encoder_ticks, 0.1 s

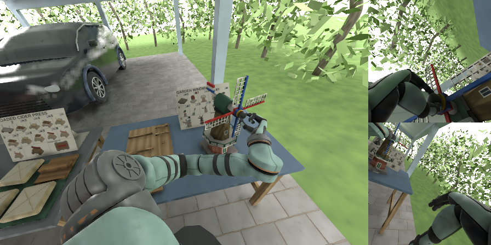R joints -30 58 38 115 127 -65 -16, 331 -439 241, 21 35 -91, 87 35 34, 75, tips 13 -4 105, 18 83 105, 4 83 105. L joints 40 20 -39 113 -22 -115 20, 525 205 351, 33 94 -1, -91 32 -26, 12, tips 13 -21 105, 13 -54 106, 6 -38 55. Torso joints 252. Base. Head 48 36. Camera 111 63 667, 47 60 -65, 74 -67 -9
1708,2704,2480,3361,3497,1308,1867,75,13,-4,105,18,83,105,4,83,105,2506,2275,1605,3331,1800,742,2280,12,13,-21,105,13,-54,106,6,-38,55,252,0,0,2048,2594,2458

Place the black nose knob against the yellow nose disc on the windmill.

1707,2704,2480,3362,3497,1308,1867,75,13,-4,105,18,82,105,4,83,105,2505,2277,1607,3334,1801,742,2278,0,13,-26,104,13,-48,105,6,-38,56,252,0,0,2048,2593,2458
